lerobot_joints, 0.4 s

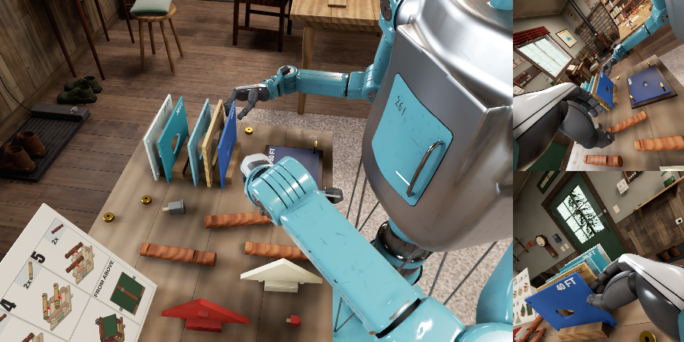R joints -12 18 32 91 107 -52 -9, 411 -379 106, 49 84 -22, 87 -49 4, 11, tips 15 33 125, 21 60 126, 4 60 125. L joints 70 40 -68 108 91 -56 -24, 432 44 232, 2 -18 -98, -12 98 -18, 43, tips 15 -18 124, 21 -76 125, 4 -76 125. Torso joints 357. Base. Camera 525 466 748, -14 -68 -72, -98 20 1
{"right_j1.pos": -12.1, "right_j2.pos": 17.8, "right_j3.pos": 31.9, "right_j4.pos": 90.7, "right_j5.pos": 107.0, "right_j6.pos": -52.3, "right_j7.pos": -9.4, "right_grip.pos": 12, "right_thumb_x.pos": 15.0, "right_thumb_y.pos": 33.4, "right_thumb_z.pos": 124.6, "right_index_x.pos": 20.8, "right_index_y.pos": 59.8, "right_index_z.pos": 125.6, "right_middle_x.pos": 4.5, "right_middle_y.pos": 59.9, "right_middle_z.pos": 125.4, "left_j1.pos": 70.3, "left_j2.pos": 40.2, "left_j3.pos": -68.1, "left_j4.pos": 108.3, "left_j5.pos": 91.3, "left_j6.pos": -56.3, "left_j7.pos": -23.6, "left_grip.pos": 45, "left_thumb_x.pos": 15.3, "left_thumb_y.pos": -17.8, "left_thumb_z.pos": 124.4, "left_index_x.pos": 21.2, "left_index_y.pos": -75.7, "left_index_z.pos": 125.3, "left_middle_x.pos": 4.2, "left_middle_y.pos": -75.7, "left_middle_z.pos": 125.2, "t1.pos": 357.0, "forward.pos": 0.0, "left.pos": 0.0, "turn_left.pos": 0.0}

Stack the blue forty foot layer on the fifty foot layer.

{"right_j1.pos": -12.1, "right_j2.pos": 16.6, "right_j3.pos": 30.4, "right_j4.pos": 92.6, "right_j5.pos": 105.3, "right_j6.pos": -50.5, "right_j7.pos": -8.4, "right_grip.pos": 12, "right_thumb_x.pos": 14.9, "right_thumb_y.pos": 33.4, "right_thumb_z.pos": 124.9, "right_index_x.pos": 21.0, "right_index_y.pos": 59.9, "right_index_z.pos": 126.1, "right_middle_x.pos": 4.5, "right_middle_y.pos": 60.1, "right_middle_z.pos": 125.5, "left_j1.pos": 70.3, "left_j2.pos": 40.3, "left_j3.pos": -68.1, "left_j4.pos": 108.3, "left_j5.pos": 91.4, "left_j6.pos": -56.3, "left_j7.pos": -23.7, "left_grip.pos": 44, "left_thumb_x.pos": 14.6, "left_thumb_y.pos": -17.9, "left_thumb_z.pos": 124.2, "left_index_x.pos": 21.5, "left_index_y.pos": -75.5, "left_index_z.pos": 125.4, "left_middle_x.pos": 4.2, "left_middle_y.pos": -75.2, "left_middle_z.pos": 124.7, "t1.pos": 357.0, "forward.pos": 0.0, "left.pos": 0.0, "turn_left.pos": 0.0}
